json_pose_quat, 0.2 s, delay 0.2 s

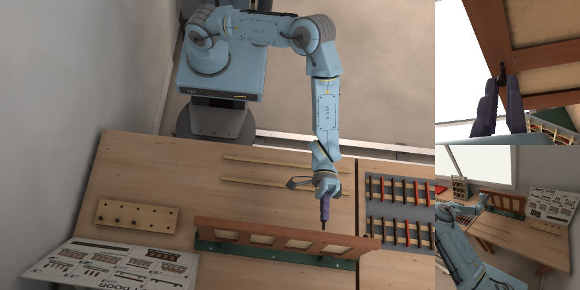R 652 406 250, 100 1 -1, -1 -2 -100, 11. Base. Camera 940 180 1287, -40 -8 -91, -14 99 -2
{"arm": {"position": [0.652, 0.406, 0.250], "rotation": [0.496, -0.510, 0.494, -0.500], "gripper": 0.011}, "base": [0.000, 0.000, 0.000]}

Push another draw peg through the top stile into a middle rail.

{"arm": {"position": [0.669, 0.407, 0.251], "rotation": [0.505, -0.505, 0.493, -0.497], "gripper": 0.000}}
